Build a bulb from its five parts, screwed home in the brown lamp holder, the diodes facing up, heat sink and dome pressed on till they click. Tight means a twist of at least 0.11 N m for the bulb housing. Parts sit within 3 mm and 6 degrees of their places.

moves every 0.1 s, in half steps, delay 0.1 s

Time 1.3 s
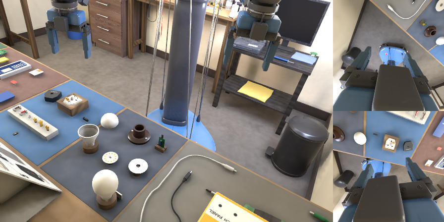C537 R438590438500600500401500515094e466546511 L563572406500600500401500514094e578538481

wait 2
B503501499
B507503498
R500500498 B510504497
B513505496
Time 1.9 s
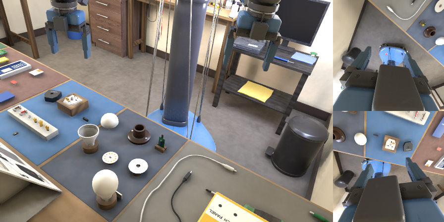C537 R438589437500600500401500515094e466546510 L563572405500600500401500515094e578538479

B516506495
L500500498 B519507495
B521508494
B523509493
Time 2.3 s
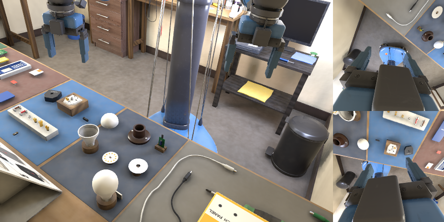C537 R438590430500600500401500516094e467546503 L562572396500600500401500516094e578538471

B525510492
B528511492
B530511491
B531511491
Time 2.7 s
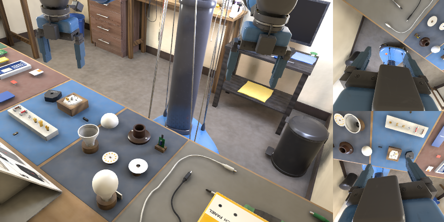C537 R437590420500600500402500519094e468546493 L561572383500600500402500519094e579538459

B532512490
B532513490
B533513490
B533512490
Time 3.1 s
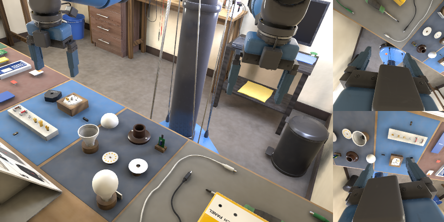C537 R436590408500600500402500522094e469546481 L559572367500600500402500522094e579538443

B533512490
B533513491
B532513491
B531512491
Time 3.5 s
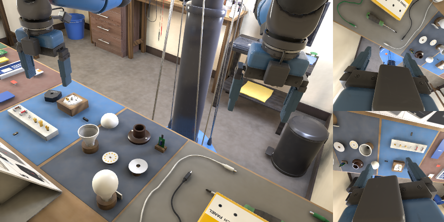C537 R435590396500600500403500525094e470546467 L556572352500600500403500525094e578538426

B529511491
B527510491
B525509492
B524509493
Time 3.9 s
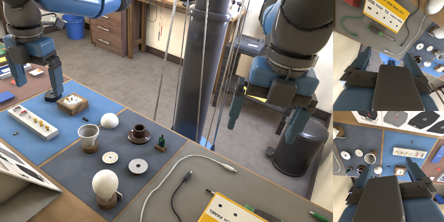C537 R433590385500600500404500527094e470546456 L553572338500600500404500527094e577538412

B521508494
B518507495
B516506496
B513505496
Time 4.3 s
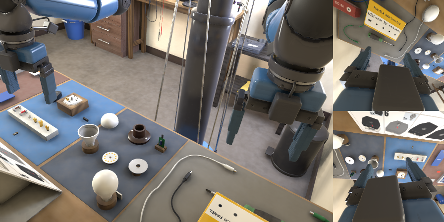C537 R432590377500600500404500529094e470546445 L551572327500600500404500529094e576538399

B509504497
B506503498
hold
hold
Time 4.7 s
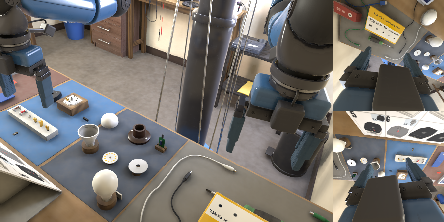C537 R431590375500600500405500530094e470546443 L550572324500600500405500530094e576538396

R504500503500500500483
R515512509500498500500
R532528513
R552544519500496500500
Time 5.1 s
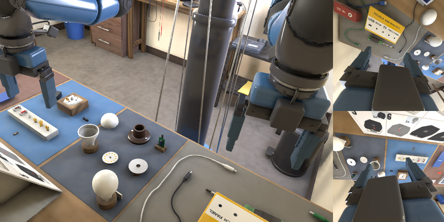C537 R433592376500600500404500529094e471547444 L550572324500600500405500530094e576538396

R565556523500494500500
R569560526498492500500
R568560528498492500500
R563562525500494500500
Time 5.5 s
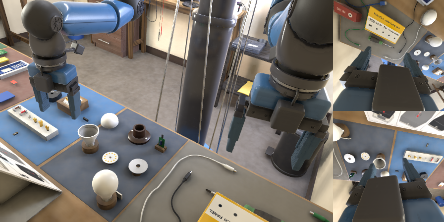C537 R449606382500600500403500524077e481553455 L550572324500600500405500530094e576538396

R553560521500496500500
R536546514500496500500
R523532508
R510516504
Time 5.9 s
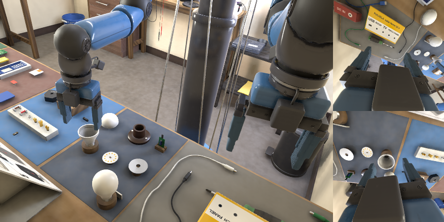C537 R458616385500600500402499521077e485555460 L550572324500600500405500530094e576538396

hold
R500498500
hold
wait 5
R505514505
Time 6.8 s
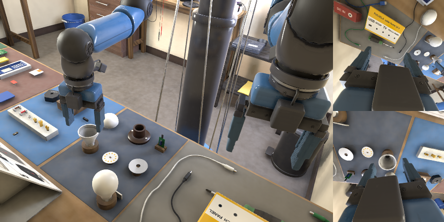C537 R459617385500600500402500521077e485555461 L550572324500600500405500530094e576538396

R511528510498498498500
R509532508
R503530505500500500500
R500526500
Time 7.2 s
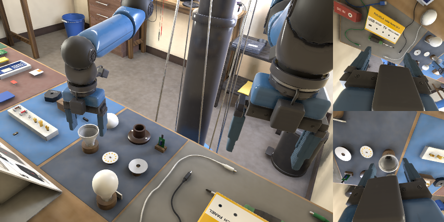C537 R460624387501600500402501520077e486555462 L550572324500600500405500530094e576538396

R500522500
R500512500
R500504500
hold
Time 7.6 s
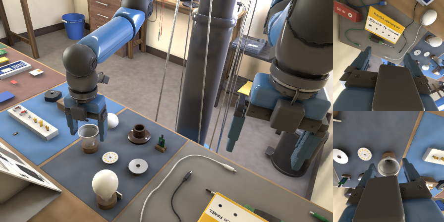C537 R460627387500600500402501520077e486555462 L550572324500600500405500530094e576538396

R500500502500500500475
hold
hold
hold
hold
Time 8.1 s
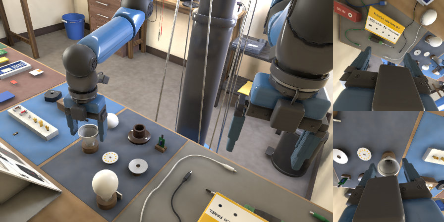C537 R460627387500600500402501520069e486555462 L550572324500600500405500530094e576538396

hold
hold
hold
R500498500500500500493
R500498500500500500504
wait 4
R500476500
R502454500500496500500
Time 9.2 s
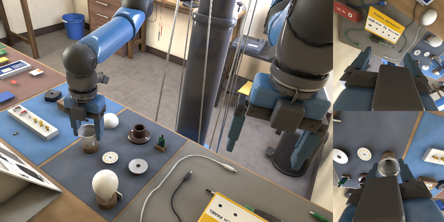C537 R460627387500600500402501520057e486555461 L550572324500600500405500530094e576538396

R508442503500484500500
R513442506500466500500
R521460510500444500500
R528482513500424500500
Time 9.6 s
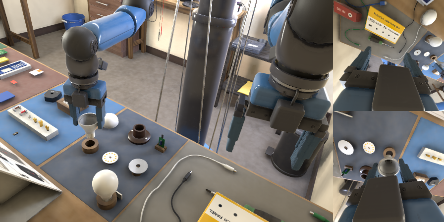C537 R461615387500600499400500507058e487556464 L550572324500600500405500530094e576538396

R530496513500416500500
R530500513500416500500
R532500515500416500500
R532500515500418500500
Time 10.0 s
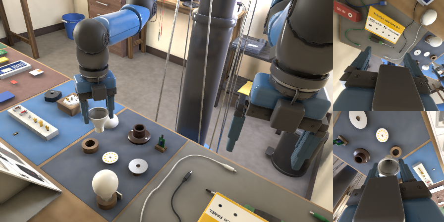C537 R468613390501600500414500448057e489557467 L550572324500600500405500530094e576538396

R530500513500418500500
R530502513500416500500
R530500513500416500500
R532500513500416500500
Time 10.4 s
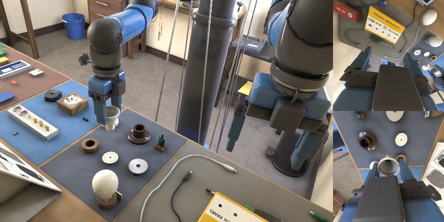C537 R475613393501600500463500407057e490557472 L550572324500600500405500530094e576538396

R532500513498416500500
R530500513498418500500
R530502515500418500500
R530500515500416500500
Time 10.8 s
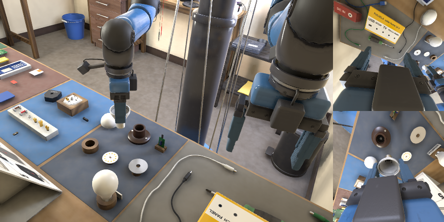C537 R482613396500600499526499403057e492558476 L550572324500600500405500530094e576538396

R532500513500416500500
R532500513500418500500
R530500513500420500500
R526500513500428500500
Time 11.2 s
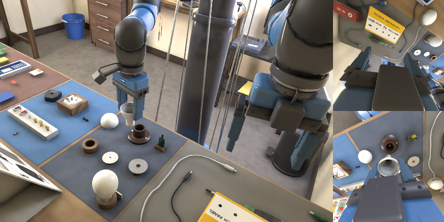C537 R489613399500600500579500438057e492558479 L550572324500600500405500530094e576538396

R519500509500446500500
R513500506500464498500
R508500503500482498500
R502500500500494500500
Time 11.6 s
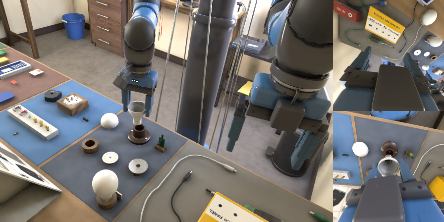C537 R493614402501600500598499479057e492558481 L550572324500600500405500530094e576538396

hold
hold
hold
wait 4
R507510505
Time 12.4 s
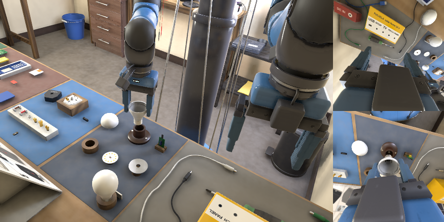C537 R493614402501600500598500480057e492558481 L550572324500600500405500530094e576538396

R513520508
R511522506
R506518503
R502516502
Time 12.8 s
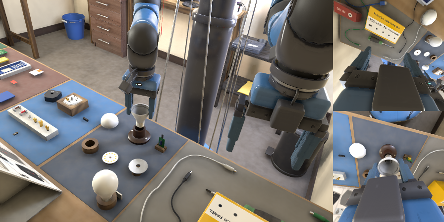C537 R495617403500600500598500480057e492558482 L550572324500600500405500530094e576538396

R500516502
R500516500
R500520502
R501520504500500500500
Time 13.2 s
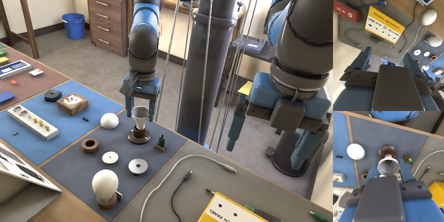C537 R495619402500600499598499480057e492558482 L550572324500600500405500530094e576538396

hold
hold
hold
R503508507
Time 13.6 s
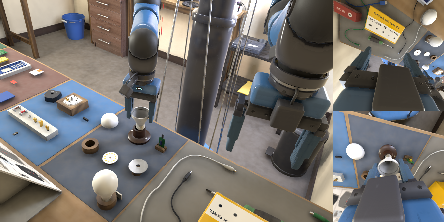C537 R495620402500600499598500480057e492558482 L550572324500600500405500530094e576538396

R503500505502500500514
R504500503502500500505
hold
hold
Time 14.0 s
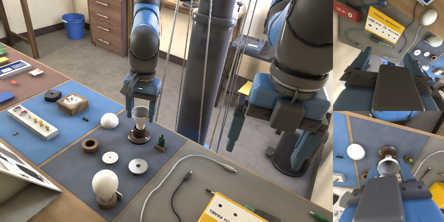C537 R495620403499600500598501479057e492558483 L550572324500600500405500530094e576538396

hold
hold
hold
R500502500
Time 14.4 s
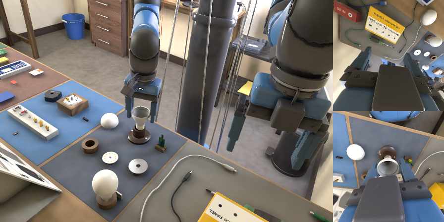C537 R496620403500600500598500480062e492558483 L550572324500600500405500530094e576538396

R500504500
R500506500
R500506500
hold
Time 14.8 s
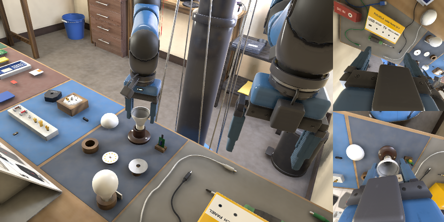C537 R496621403500600500598500480062e492558483 L550572324500600500405500530094e576538396

hold
R502500500500498500489
hold
hold
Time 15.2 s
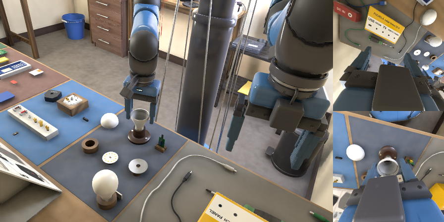C537 R495621403500600500598500480062e492558483 L550572324500600500405500530094e576538396

hold
hold
hold
hold
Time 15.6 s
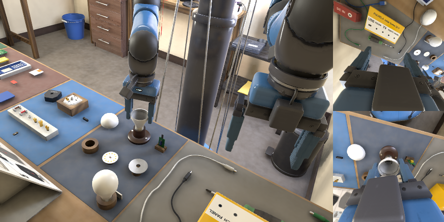C537 R495621403499600500598501480057e492558483 L550572324500600500405500530094e576538396

R506500499500500498493
R506500499500500498504
hold
hold
hold
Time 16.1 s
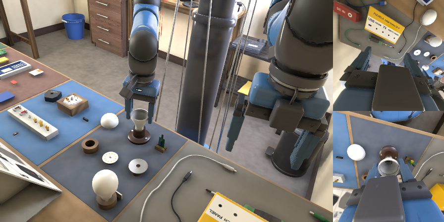C537 R495621403499600500598501480057e492558483 L550572324500600500405500530094e576538396

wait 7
R506500499498546498500
R506500499498592498500
R506500499498606498500
R506500499498606498500
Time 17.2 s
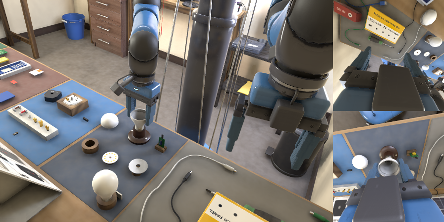C537 R495621403499600500580501440057e492558483 L550572324500600500405500530094e576538396

R506500499498608498500
R506500499498608498500
R506500499498608498500
R504500501496608497500
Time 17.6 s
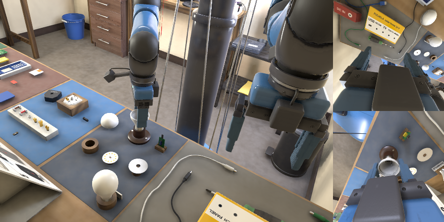C537 R495621402499600501500501400057e492558482 L550572324500600500405500530094e576538396

R504500501496608497500
R504500503498608500500
R504500503498606500500
R506500503500608500500
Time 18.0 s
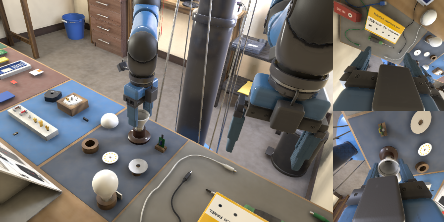C537 R495622402500600500428500431057e492558482 L550572324500600500405500530094e576538396

R505500505500608500500
R505500505500608500500
R505500505500608500500
R507500505500608500500
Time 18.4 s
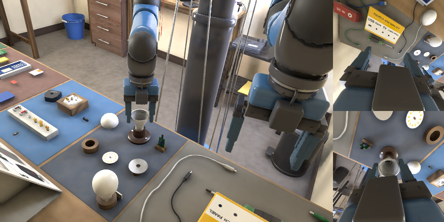C537 R495622402500600499400500496057e492558482 L550572324500600500405500530094e576538396

R507500505500608498500
R509500506500608498500
R509500506500608498500
R509500506500606498500
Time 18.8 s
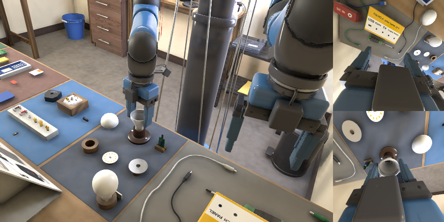C537 R494622402499600499429500571057e492558482 L550572324500600500405500530094e576538396

R512500504500606498500
R512500504500608498500
R512500504498608498500
R512500502498608498500
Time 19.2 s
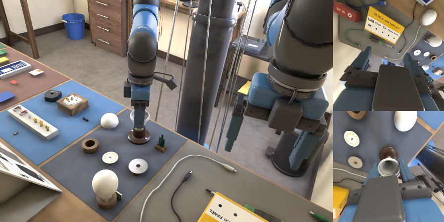C537 R494622402499600500503500600057e492558482 L550572324500600500405500530094e576538396

R512500502498608498500
R512500500498606498500
R510500500498606498500
R510500500498602498515
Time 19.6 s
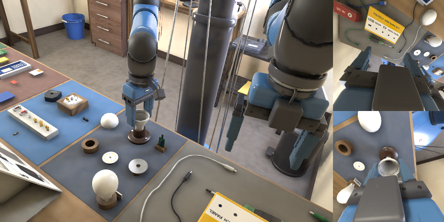C537 R494622403500600500581500558057e492558482 L550572324500600500405500530094e576538396

R510500500498570498512
R510500500500534498500
R504500499500514500500
hold
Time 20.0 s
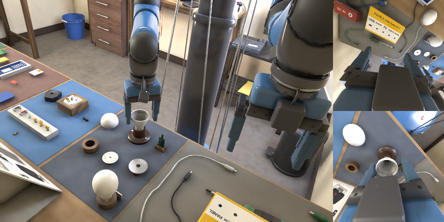C537 R496622402500600500596500527069e492558482 L551572324500600500405500530094e576538396

hold
hold
hold
hold
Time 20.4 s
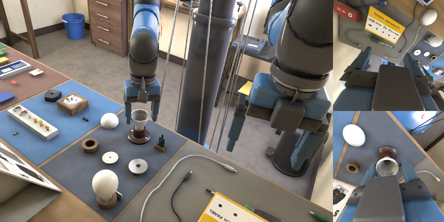C537 R496622403500600500596500527069e492558482 L550572324500600500405500530094e576538396

hold
R502500500500454500500
R500500500500408500500
R500498500500394500500
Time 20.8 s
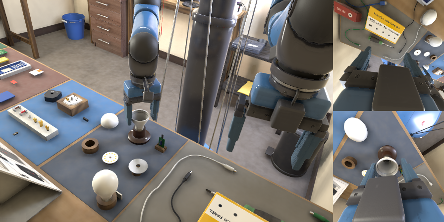C537 R496622403500600500587500549069e492558482 L550572324500600500405500530094e576538396

R500498502500394500500
R500500500500394502500
R500500500500392502500
R500500500500392500500
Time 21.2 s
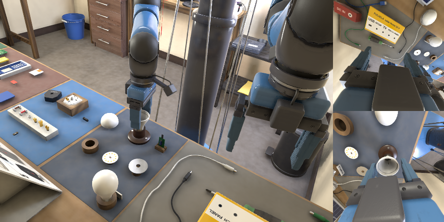C537 R496622403500600500513500599069e492558482 L550572324500600500405500530094e576538396

R500500500500392500500
R500500500500394500500
R500498502500394500500
R500498502500392500500
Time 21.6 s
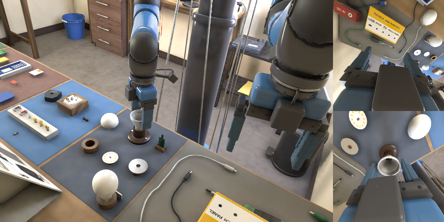C537 R496622403500600500445500583069e492558482 L550572324500600500405500530094e576538396

R500500500500392502500
R500500500500392502500
R500500500500392500500
R500500500500394500500
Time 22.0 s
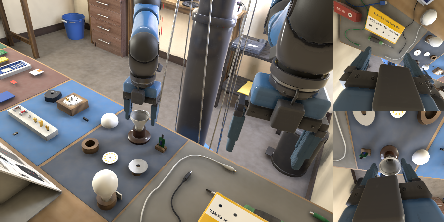C537 R496622403500600499400500504069e492558483 L550572324500600500405500530094e576538396

R500500500500394500500
R500498500500392502500
R500498500500392502500
R502500500500394500500
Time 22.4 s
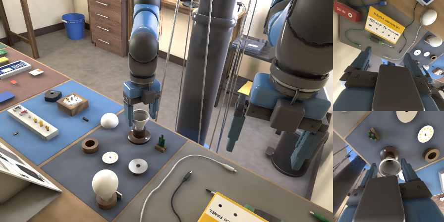C537 R496622403500600499422500437069e492558483 L550572324500600500405500530094e576538396

R502500500500394500500
R500500500500392502500
R500500502500392502500
R500500500500394500500
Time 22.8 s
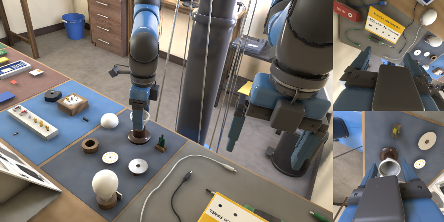C537 R496622403500600500503500400069e492558483 L550572324500600500405500530094e576538396

R500498500500394500500
R500498500500392500500
R500500500500392500500
R500500500500392502500
